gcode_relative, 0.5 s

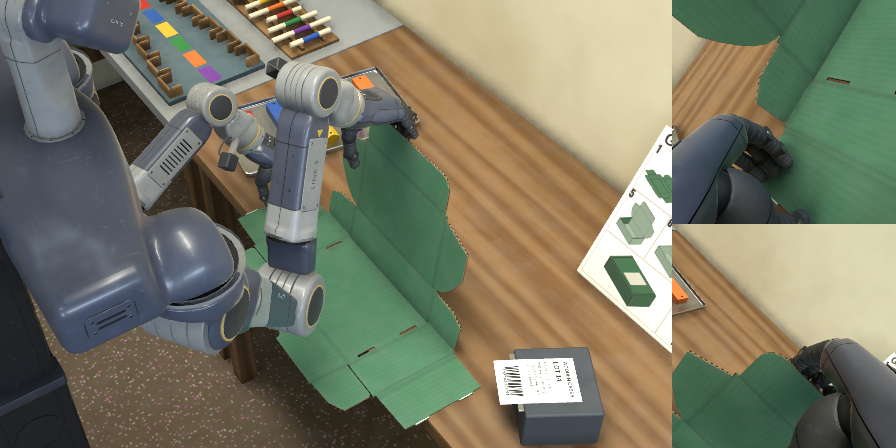R 494 36 251, 13 3 -99, 97 20 13, 70, tips 15 4 124, 21 88 126, 4 90 125, -12 89 122, -28 92 108. L 433 227 18, -3 2 -100, -85 52 3, 40, tips 15 -19 125, 21 -75 125, 4 -74 125, -12 -75 122, -28 -77 109. Base. Camera -173 -942 1259, 37 61 -70, 84 -55 -3

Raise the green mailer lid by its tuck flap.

T1 G91 G1 X-82.6 Y0.3 Z2.4 A0.1 B-0.2 C1.5 S69.8
T2 G91 G1 X0.0 Y0.0 Z0.0 A0.0 B0.0 C0.0 S43.7
